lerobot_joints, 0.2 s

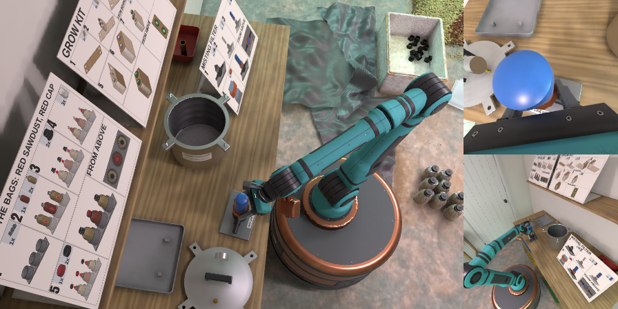R joints -59 -24 129 -18 39 -151, 341 388 79, 47 42 -78, 66 -75 0, 57. Base. Camera 136 876 1546, 20 -40 -89, -87 -49 2
{"j1.pos": -59.3, "j2.pos": -23.9, "j3.pos": 128.9, "j4.pos": -18.1, "j5.pos": 38.7, "j6.pos": -151.4, "grip.pos": 52, "forward.pos": 0.0, "left.pos": 0.0, "turn_left.pos": 0.0}

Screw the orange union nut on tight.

{"j1.pos": -65.2, "j2.pos": -21.4, "j3.pos": 128.0, "j4.pos": -33.8, "j5.pos": 46.9, "j6.pos": -122.0, "grip.pos": 42, "forward.pos": -0.1, "left.pos": 0.0, "turn_left.pos": 0.0}
